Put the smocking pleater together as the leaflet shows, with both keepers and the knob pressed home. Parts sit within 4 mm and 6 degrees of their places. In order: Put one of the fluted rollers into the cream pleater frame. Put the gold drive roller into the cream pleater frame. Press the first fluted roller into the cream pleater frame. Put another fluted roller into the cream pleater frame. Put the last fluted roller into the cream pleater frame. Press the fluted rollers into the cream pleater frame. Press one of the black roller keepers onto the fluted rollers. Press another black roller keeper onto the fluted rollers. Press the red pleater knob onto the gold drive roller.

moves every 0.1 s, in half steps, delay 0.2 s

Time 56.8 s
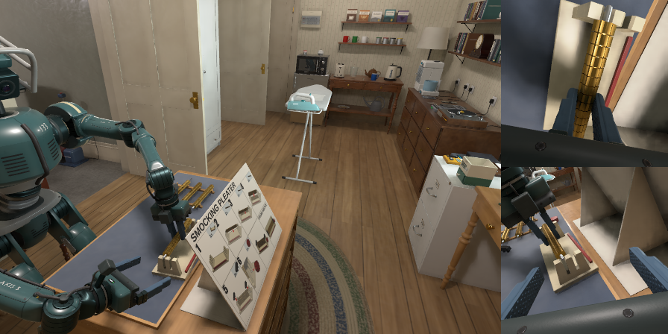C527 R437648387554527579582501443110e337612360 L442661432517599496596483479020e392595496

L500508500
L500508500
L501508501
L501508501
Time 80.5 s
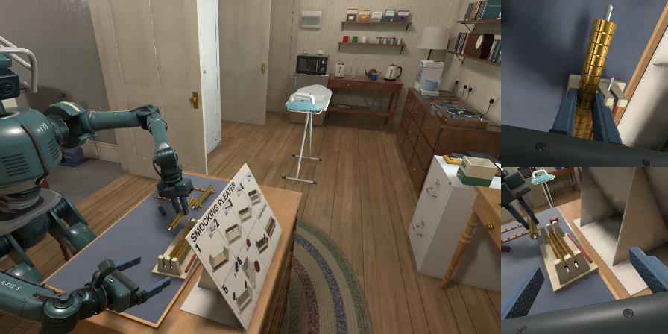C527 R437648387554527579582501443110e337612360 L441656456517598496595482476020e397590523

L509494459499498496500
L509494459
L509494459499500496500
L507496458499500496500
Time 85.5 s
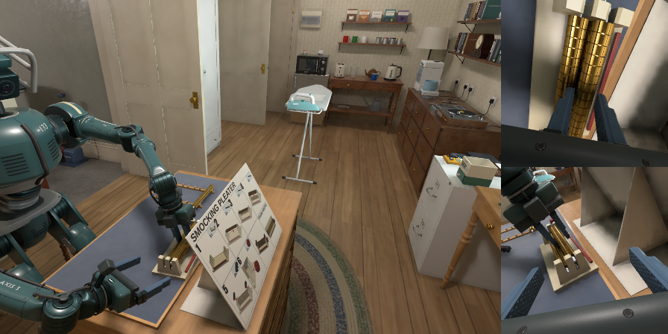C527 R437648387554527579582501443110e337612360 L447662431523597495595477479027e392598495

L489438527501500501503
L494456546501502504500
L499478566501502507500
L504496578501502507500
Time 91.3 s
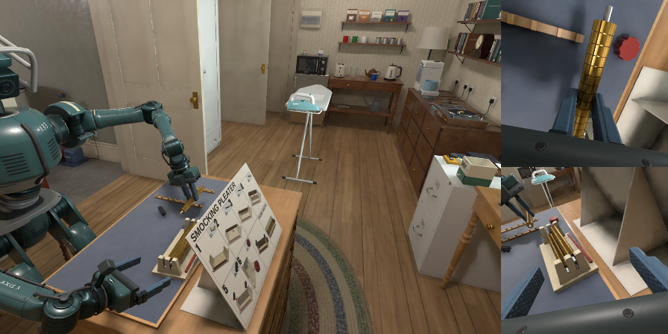C527 R437648387554527579582501443110e337612361 L444656481530595492592469475020e394591550

L497490459497498491500
L499492460497498491500
L499494458497498491500e507492469
L497496456497500491500
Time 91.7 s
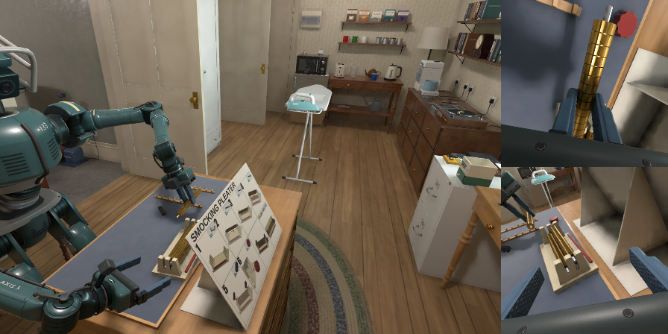C527 R437648387554527579582501443110e337612361 L443654472537593491590462476020e395590544

L497494456497500491500
L497494459497498491500
L497494459497498491500
L500494459497498491500
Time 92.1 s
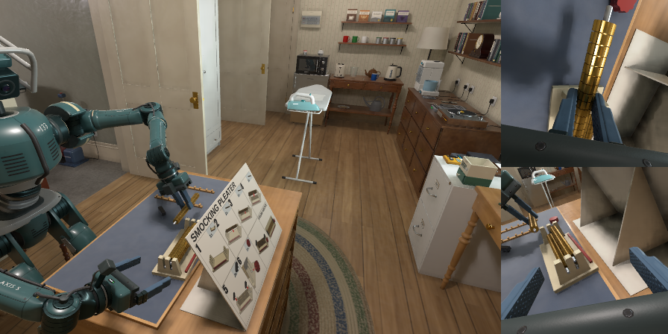C527 R437648387554527579582501443110e337612360 L443654462542590490587456478020e397590537

L500496459497500491500
L500496459497500491500
L500496459497498491500
L499496458497498491500
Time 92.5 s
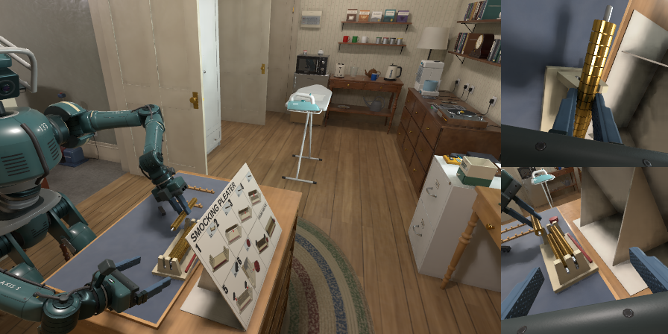C527 R437648387554527579582501443110e337612360 L443654453548587489585451479020e397590529

L499496458497500491500
L499496460497500491500
L500498462499498493500
L500502462499498496500
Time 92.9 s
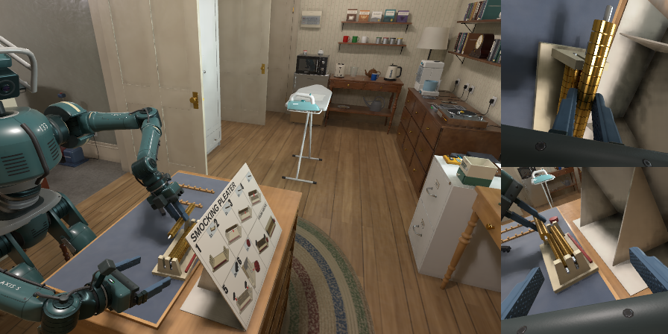C527 R437648387554527579582501443110e337612360 L443654445553584488582446481020e398591523

L499504458
L497506459
L495506469
L496502481
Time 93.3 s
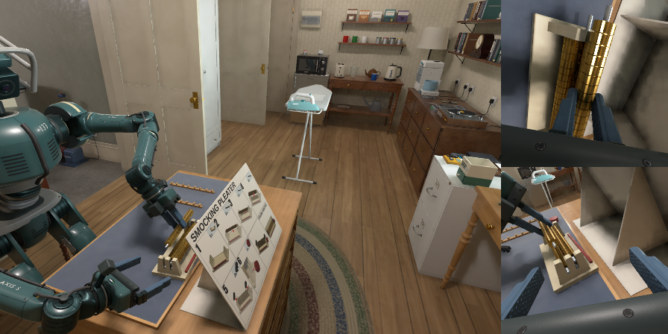C527 R437648387554527579582501443110e337612360 L443655435556582488580443482020e397593512

L499498493
L499498499
hold
hold
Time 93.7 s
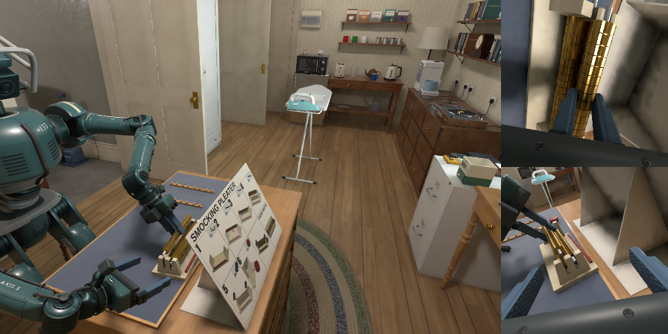C527 R437648387554527579582501443110e337612360 L443656432556582488580443482020e396594510

hold
L499500501
L497502503
L496506501
L497510500
L500510500
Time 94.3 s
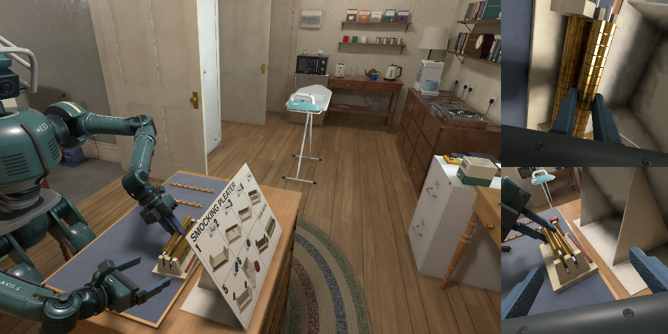C527 R437648387554527579582501443110e337612360 L443657432556582488580443482020e396595510

L501508501
L499508501
L497508500
L499504499
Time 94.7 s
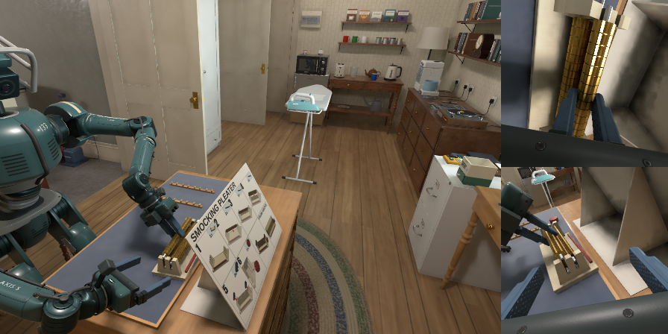C527 R437648387554527579582501443110e337612360 L443659432556582488580443483020e396596510

L497504500499500499500
L497504500
L499504501
L499502499
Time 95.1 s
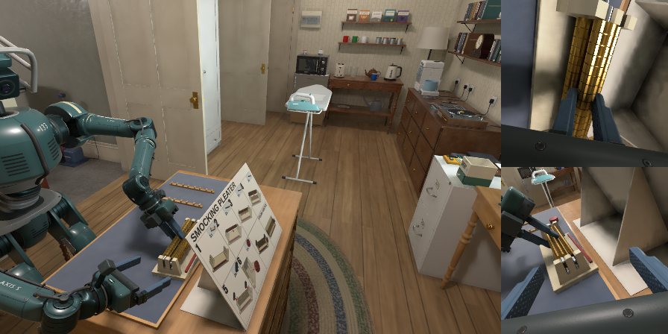C527 R437648387554527579582501443110e337612360 L443661432556582487580442483020e396597509

L499500499
hold
L499498501
hold
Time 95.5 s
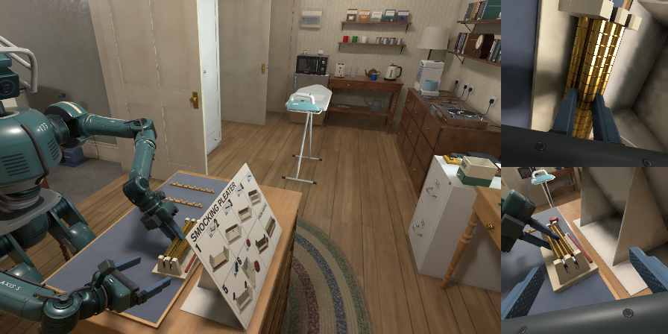C527 R437648387554527579582501443110e337612360 L443662432556582487580442482020e396597509

hold
L500500500500500500514
L500500500500500500513
hold
hold
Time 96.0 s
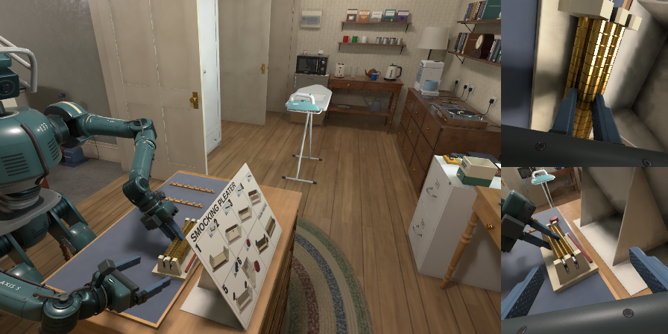C527 R437648387554527579582501443110e337612360 L443662432556582487580442482029e396597509

hold
hold
L490486504
L477470508501500501506e501472513
L470452512503506506500
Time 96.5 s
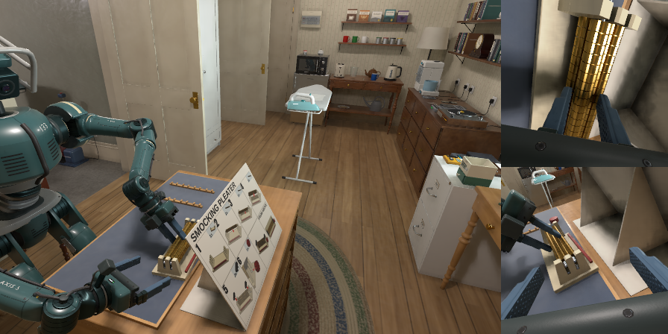C527 R437648387554527579582501443110e337612360 L442662432556582487580442482033e396597510

L468446519505510509509
L468454530508514512500
L466472543511520515504
L467494553511522517500
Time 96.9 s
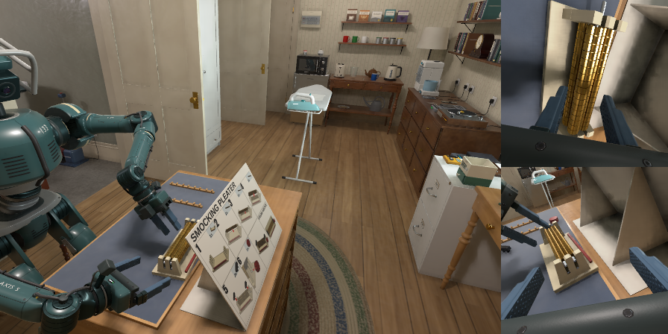C527 R437648387554527579582501443110e336612360 L436652435552584487581446477044e397589516

L470510558512522519505
L470520561512522519500
L468520563512522519504
L467520564512522519500
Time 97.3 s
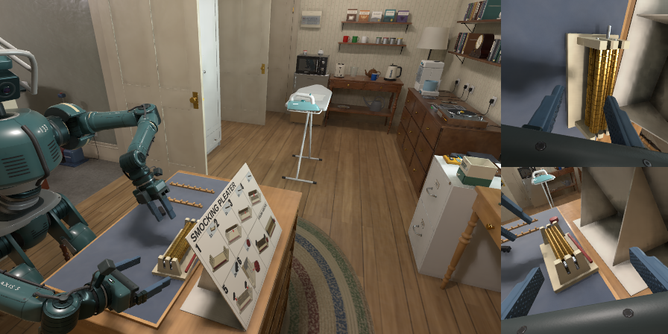C527 R437648387554527580582501443110e336612360 L429651447539591487582459459053e397588529

L465520562512522519504
L468520563512522519500
L471518565512524519505
L469518567512524519500e490500548
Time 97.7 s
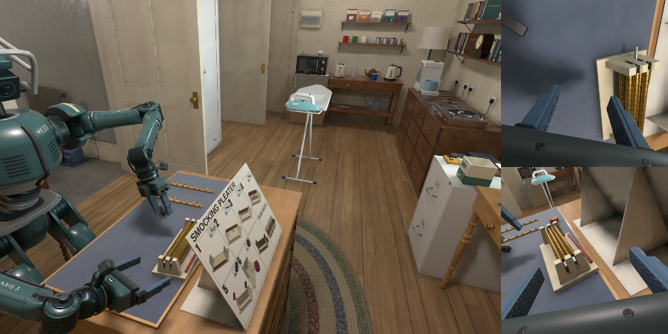C527 R437648387554527580582501443110e336612360 L422655461524597490578475443061e396589540

L469518567512522519504
L471516565512522519500
L471516560511522517500
L477508546509516513500
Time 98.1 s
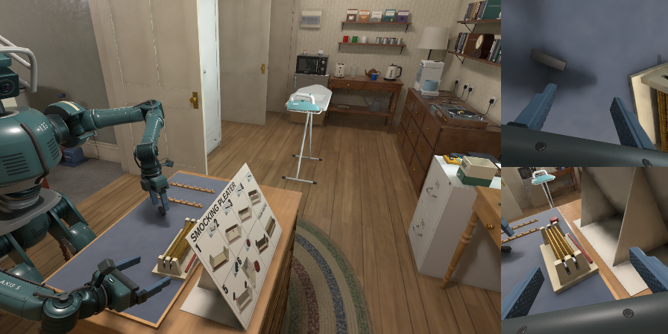C527 R437648387554527580582501443110e337612361 L415659476509600495569491428070e393590551

L485506531505510509500
L494502514
L498502504501502501505
hold
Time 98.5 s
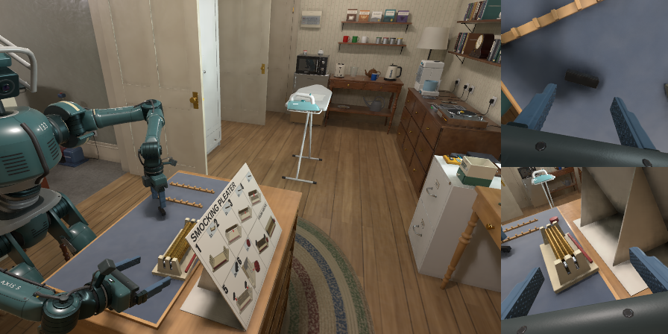C527 R437648387554527580582501443110e337612361 L411661484500600500561500421070e391591555

L500500500
L500500500500498500497
hold
L500498500500500500500
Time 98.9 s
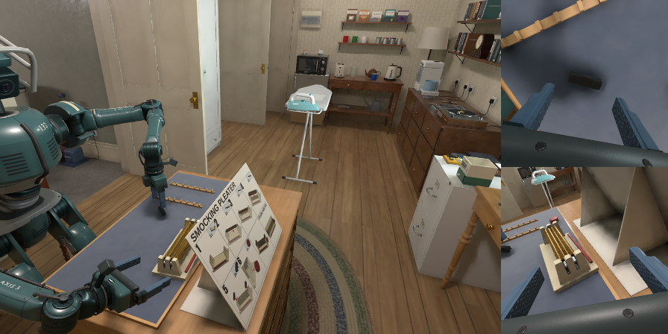C527 R437648387554527579582501443110e337612361 L411661484500600500560500420075e391591555

hold
hold
L503510503500502500500
L504522504500504500496
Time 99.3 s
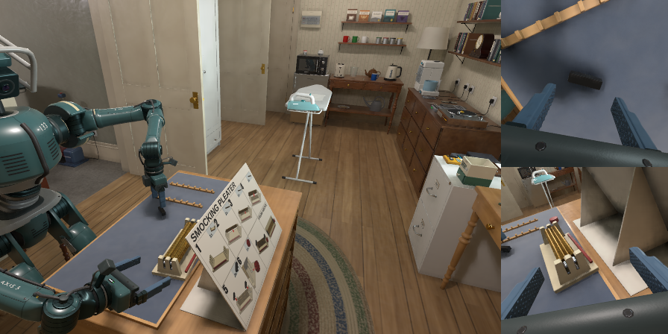C527 R437648387554527579582501443110e337612361 L411661485500600500560501420072e391591555

L505532506500506500500
L505536506501508499500
L504540504
L503540503500502500500
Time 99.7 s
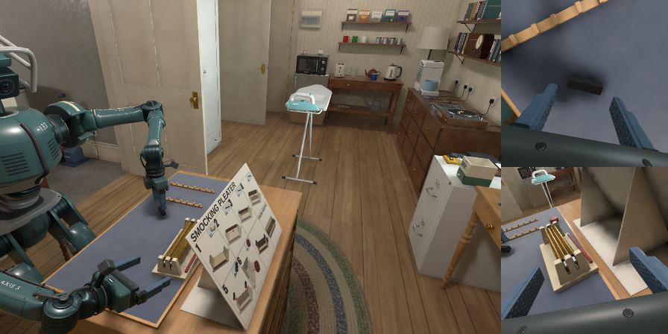C527 R437648387554527579582501443110e337612361 L412665485500600500558501419068e392592555

L501530501
L500518500500500500503
L500510500
L500504500499500499495
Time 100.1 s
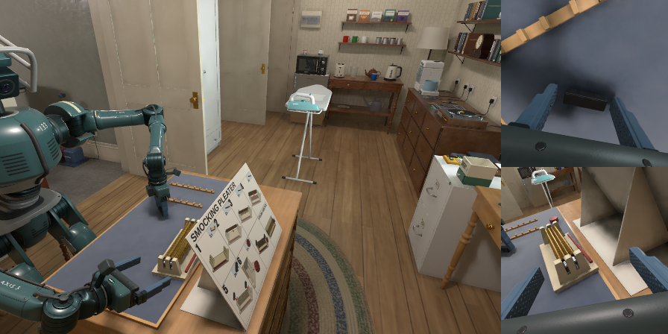C527 R437648387554527579582501443110e337612361 L412673486500600501556501417070e392597554

hold
hold
hold
hold
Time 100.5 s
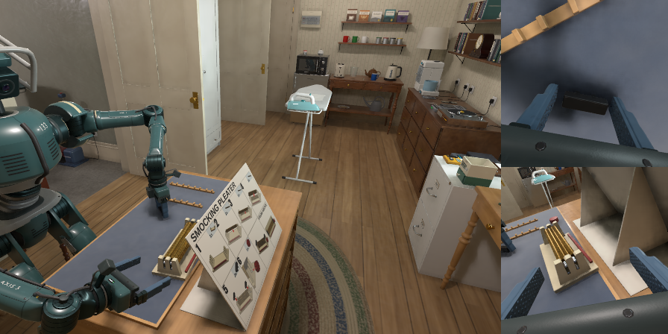C527 R437648387554527579582501443110e337612361 L412674486500600500556500417066e392597554

L500498500500500500460
L500500500500500500460
L500500500500500500460
L500500500500500500490
L500500500500500500490
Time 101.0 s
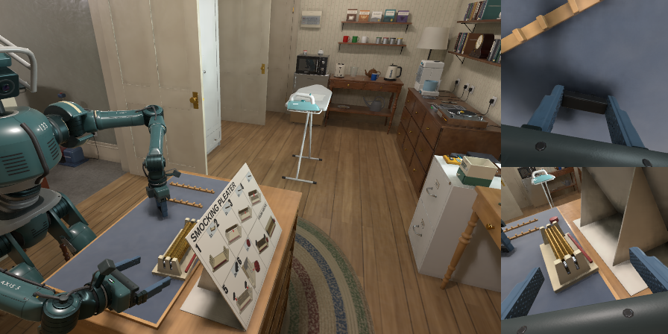C527 R437648387554527579582501443110e337612361 L412674486500600500556500417051e392597554

L500500500500500500490
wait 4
L500486500
L500470500
L500458500
L501452499
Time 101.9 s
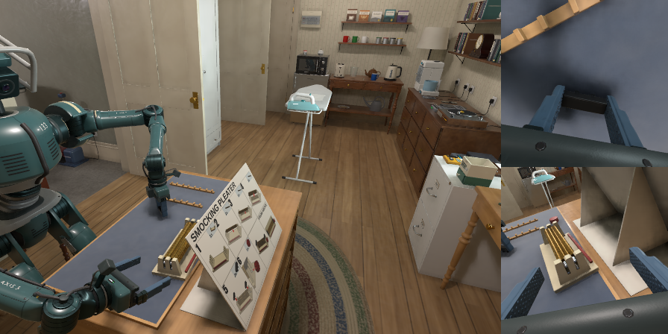C527 R437648387554527579582501443110e337612361 L412672486501600500556500417051e392595555

L510454490501494501500
L519464482501486501500
L529476476500478500500
L535484470500474500500
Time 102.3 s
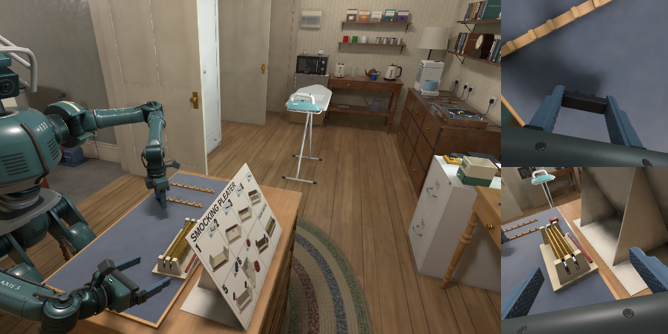C527 R437648387554527579582501443110e337612361 L414662485500600501559501419051e392592554

L536490469500474500500
L536490469499474499500
L539490469499472499500
L539488469500472500500
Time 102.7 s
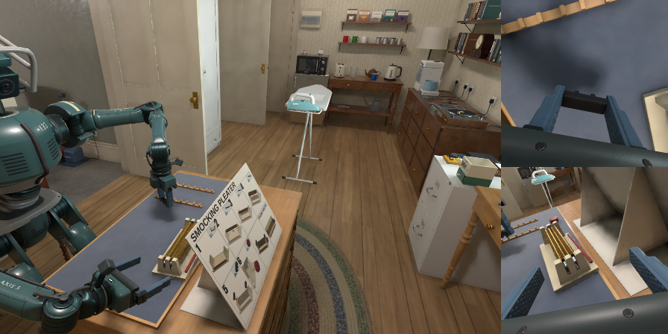C527 R437648387554527579582501443110e337612361 L421659478500600501573501432051e395591546

L539490469500472500500
L539490469500474500500
L538490470499474499500
L538488470499474499500
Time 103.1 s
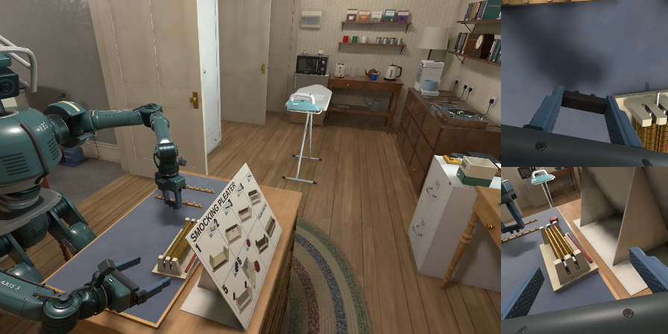C527 R437648387554527579582501443110e337612361 L430656472499600501586501449051e397591536

L538488470500472500500
L536490469500472500500
L537492466501478499500
L537496466500482497500
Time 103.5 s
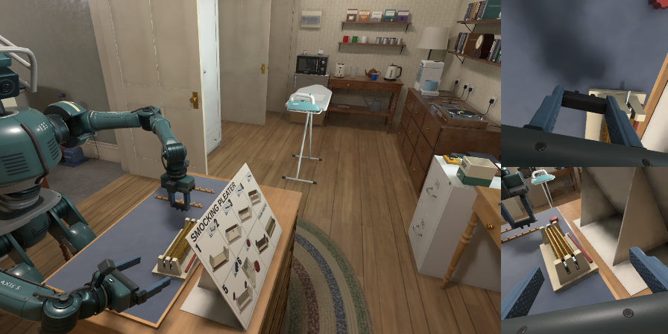C527 R437648387554527579582501443110e337612361 L438654465499600500595501468051e398592526

L538500465
L539502466
L531504471500500500500
L519504482
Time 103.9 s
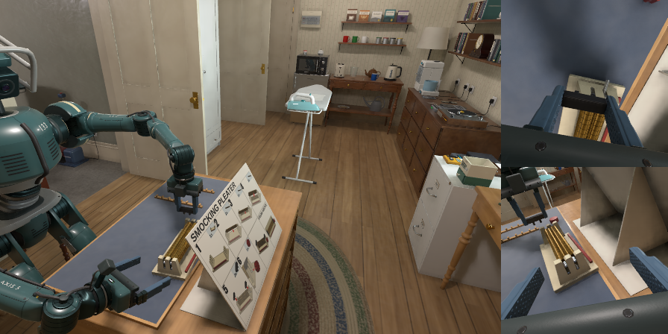C527 R437648387554527579582501443110e337612361 L446653457499600500598501478051e396593511

L509502492
hold
hold
hold
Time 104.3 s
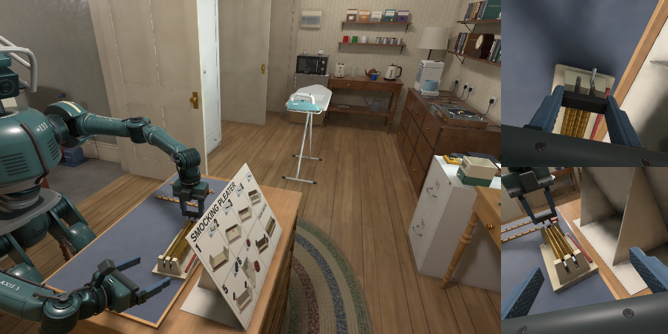C527 R437648387554527579582501443110e337612361 L450654454499600500598501478051e395595505

L500502503
L500504506
L500506506
L500506503
L500508500
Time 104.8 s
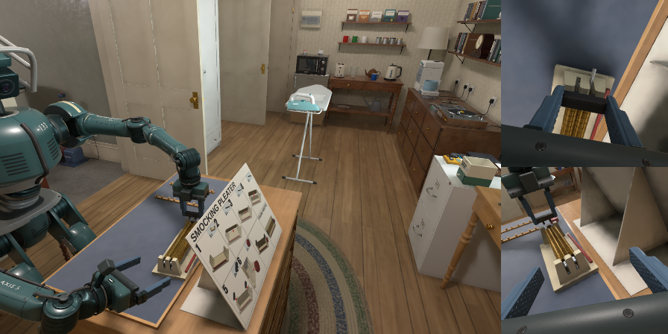C527 R437648387554527579582501443110e337612361 L450654455499600500598501478051e395595506

L500508500
L500506500
L500504500
L500506500
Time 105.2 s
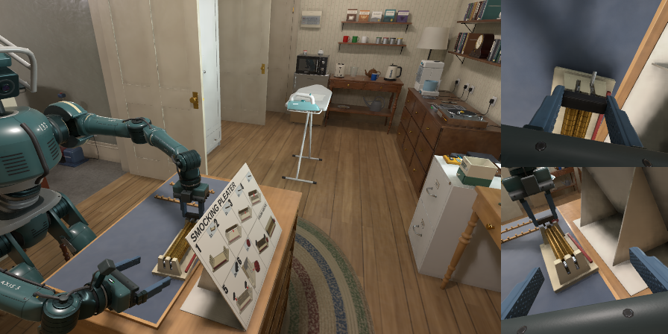C527 R437648387554527579582501443110e337612361 L450656455499600500598501478051e395596506

L500506500
L500506500
L500504500
L500504500
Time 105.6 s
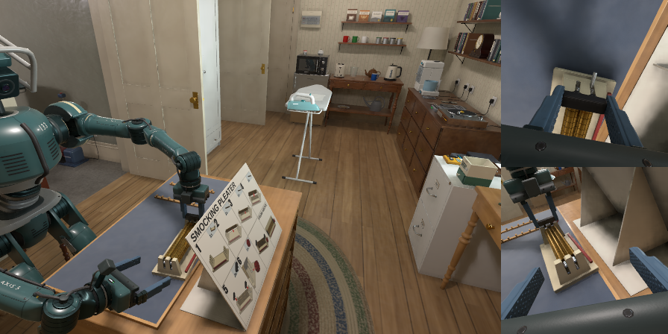C527 R437648387554527579582501443110e337612361 L450657455499600500598501478051e395596506

L501506501
L501508501
L501508501
L501512501
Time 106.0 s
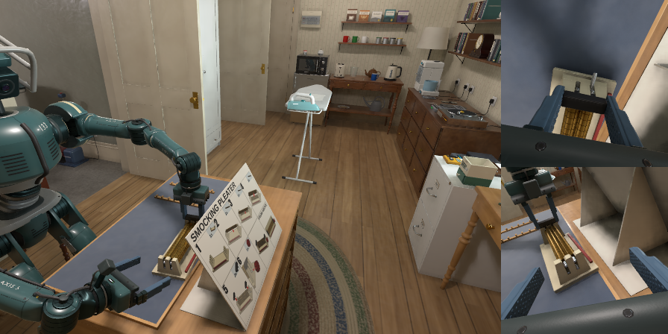C527 R437648387554527579582501443110e337612361 L450658455499600500598500478051e395597506

L501514501
hold
L503502500
L501502501
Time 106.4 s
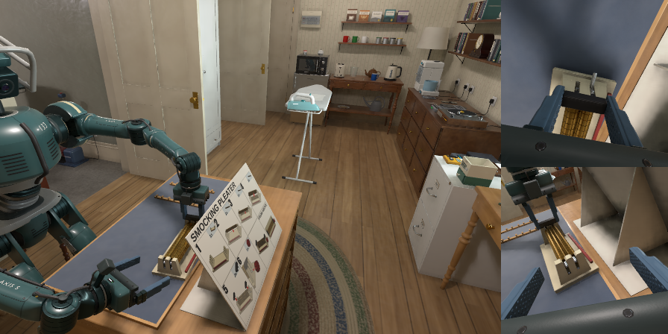C527 R437648387554527579582501443110e337612361 L450658455500600500598500478051e395597505

hold
hold
hold
hold
L501502501500500500514
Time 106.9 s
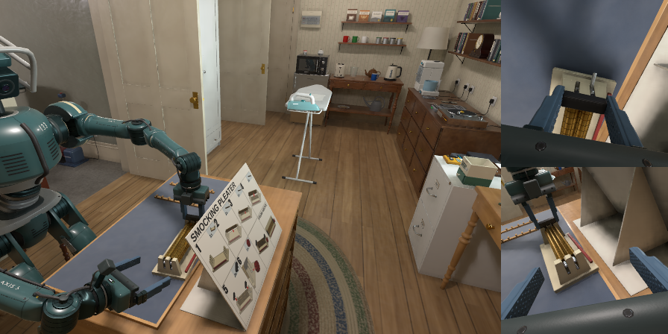C527 R437648387554527580582501443110e337612361 L450658455499600500598501478051e395597506

L501502501500500500506
hold
L499500499
hold
L500496500
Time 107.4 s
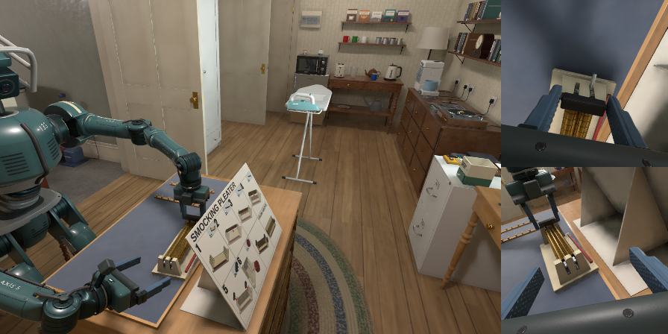C527 R437648387554527579582501443110e337612361 L450658455499600500598501478057e395597506

L499492501
hold
hold
hold
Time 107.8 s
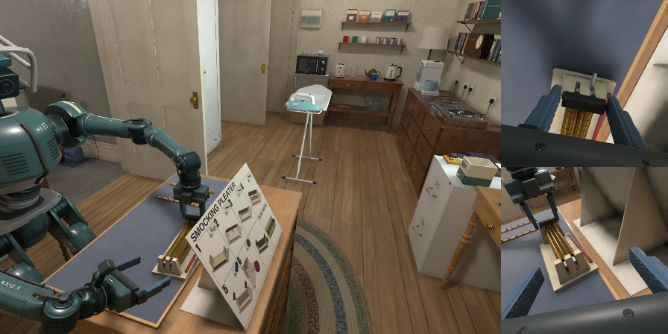C527 R437648387554527579582501443110e337612361 L450657455499600500598501478057e396596506

L500498500500500500460
L500498500500500500460
L500500500500500500460
L500500500500500500490
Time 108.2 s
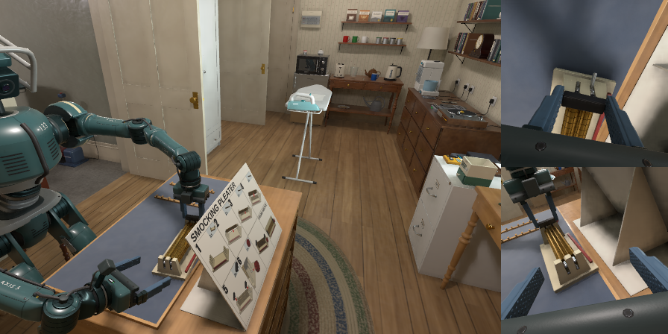C527 R437648387554527579582501443110e337612361 L450657455499600500598501478051e396596506

L500500500500500500490
L500500500500500500490
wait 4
L500502500
L500506500
L500512500
L500516500
L499520499
L499524499
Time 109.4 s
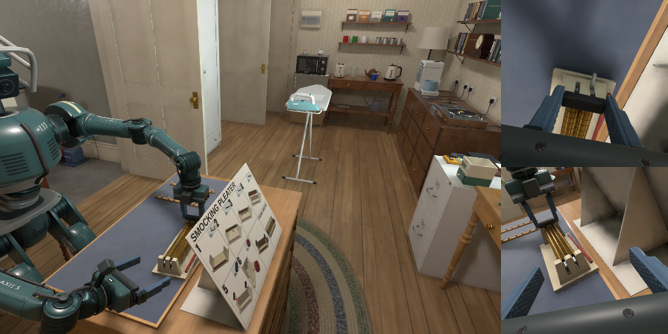C527 R437648387554527579582501443110e337612361 L450657455499600500598501478051e395597506

L499526499
L499528499
hold
hold
L503506500
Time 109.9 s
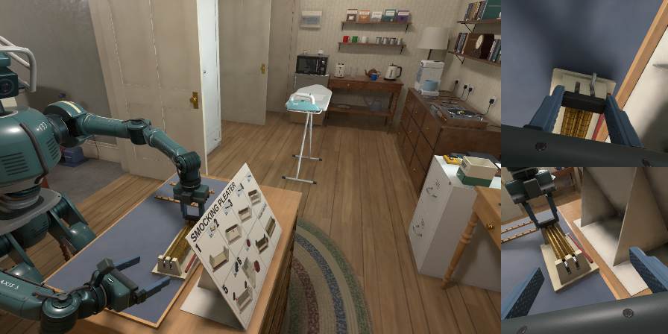C527 R437648387554527579582500443110e337612361 L450657455500600500598500478051e395597506

L500516500
L499524499
L500502500
R503504500
hold
